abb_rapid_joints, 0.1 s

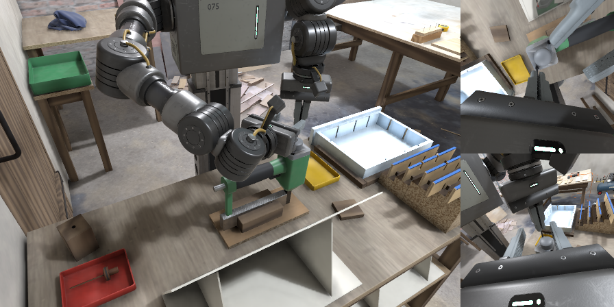R joints 89 17 -106 60 -10 84 -113, 557 -8 307, -61 77 -17, 79 62 0, 51. L joints 116 5 -109 94 -71 25 153, 513 49 268, 0 0 -100, -43 -90 0, 3. Torso joints 755. Base. Camera 1093 -322 687, -75 25 -61, 31 95 1
T_ROB_R: MoveAbsJ [89.3,17.1,-106.0,59.8,-9.5,84.0,-112.8], vmax, fine, tool0;
T_ROB_R: g_MoveTo 50.5;
T_ROB_L: MoveAbsJ [116.4,5.3,-109.4,94.1,-71.5,24.8,152.7], vmax, fine, tool0;
T_ROB_L: g_MoveTo 3.5;
Set_torso [755.4];
Set_base [0.0,0.0,0.0];

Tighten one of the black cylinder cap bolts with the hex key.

T_ROB_R: MoveAbsJ [89.4,17.1,-106.0,59.7,-9.5,84.0,-112.8], vmax, fine, tool0;
T_ROB_L: MoveAbsJ [117.9,5.0,-111.9,94.9,-68.4,25.8,130.5], vmax, fine, tool0;
T_ROB_L: g_MoveTo 0.0;
